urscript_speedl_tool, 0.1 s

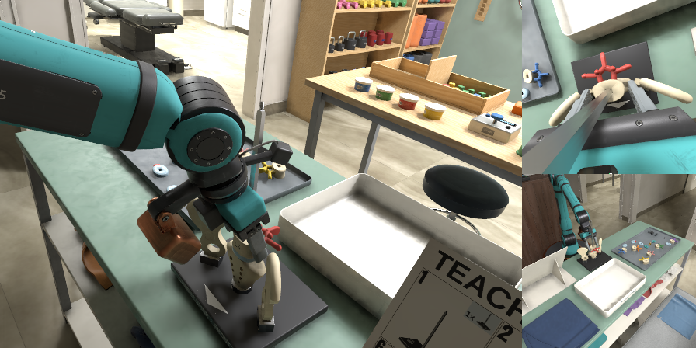R 15 384 447, 29 92 26, 60 4 -80, 66. Camera 1268, 5 52 85, 99 -10 0

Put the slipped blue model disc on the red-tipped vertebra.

speedl(in_tool([-0.053, 0.005, -0.098, 0.11, -0.02, 0.05]), a=5)
rq_move(103)
